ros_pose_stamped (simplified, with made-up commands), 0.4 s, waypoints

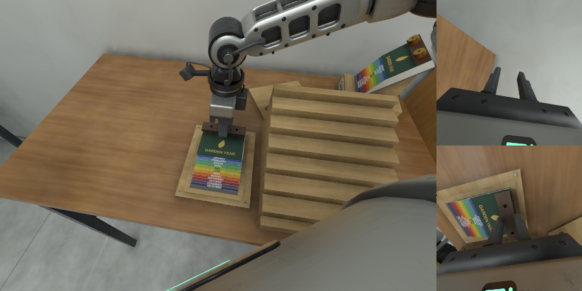R 399 -167 69, 0 0 -100, 84 -54 0, 25. L 568 278 194, 96 -15 -23, 23 -4 97, 36. Base. Head -23 55. Camera 106 -28 449, 53 -22 -82, -39 -92 0
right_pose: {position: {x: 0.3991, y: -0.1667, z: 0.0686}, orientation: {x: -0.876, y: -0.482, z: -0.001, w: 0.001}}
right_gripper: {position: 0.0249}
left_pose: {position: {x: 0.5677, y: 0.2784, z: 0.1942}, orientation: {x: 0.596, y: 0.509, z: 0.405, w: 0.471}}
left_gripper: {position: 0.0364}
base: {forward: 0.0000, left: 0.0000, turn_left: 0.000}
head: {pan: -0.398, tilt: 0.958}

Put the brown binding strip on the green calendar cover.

right_pose: {position: {x: 0.4000, y: -0.1671, z: 0.0621}, orientation: {x: -0.878, y: -0.479, z: 0.000, w: 0.002}}
right_gripper: {position: 0.0002}
left_pose: {position: {x: 0.5677, y: 0.2784, z: 0.1942}, orientation: {x: 0.599, y: 0.506, z: 0.403, w: 0.473}}
base: {forward: -0.0005, left: 0.0000, turn_left: 0.000}
